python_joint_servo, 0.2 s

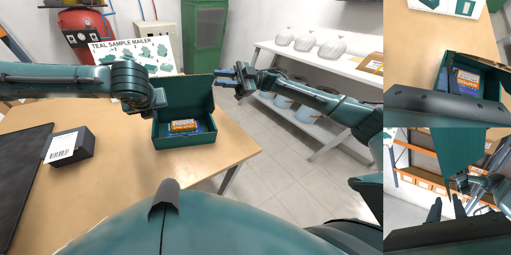R joints 72 56 -76 83 1 70 55, 488 -154 249, -11 98 18, -88 -1 -48, 26. L joints 104 29 -97 120 62 -86 99, 474 69 157, 62 2 -78, 9 -100 5, 2. Torso joints 305. Base. Camera 108 -12 433, 68 -11 -72, -15 -99 0
right.servo_j([1.254, 0.971, -1.318, 1.453, 0.026, 1.229, 0.963])
right.gripper.move(0.026)
left.servo_j([1.823, 0.509, -1.692, 2.094, 1.089, -1.502, 1.727])
left.gripper.move(0.002)
torso.move(0.305)
base.move(0.000, 0.000, 0.000)

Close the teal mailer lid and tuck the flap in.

right.servo_j([1.256, 0.946, -1.316, 1.490, 0.026, 1.171, 0.974])
right.gripper.move(0.000)
left.servo_j([1.820, 0.507, -1.692, 2.084, 1.100, -1.499, 1.717])
left.gripper.move(0.000)
